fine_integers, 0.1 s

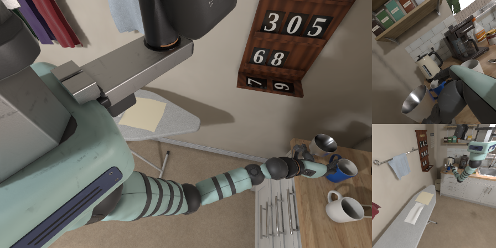R 648 -348 158, 94 7 -34, 7 -100 0, 96, tips 15 -12 123, 26 105 124, 5 106 125, -16 107 122, -39 101 104. Base. Camera 53 -186 823, 41 39 -82, 70 -72 0
64795,-34773,15846,-25411,-942,-17797,9600,1543,-1200,12256,2590,10519,12431,500,10642,12533,-1616,10688,12213,-3943,10069,10393,0,0,0

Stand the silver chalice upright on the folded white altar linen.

68130,-34651,14652,-25443,-897,-17782,9600,1553,-1210,12253,2537,10494,12437,500,10660,12531,-1616,10684,12217,-3993,10184,10295,-20,14,-1
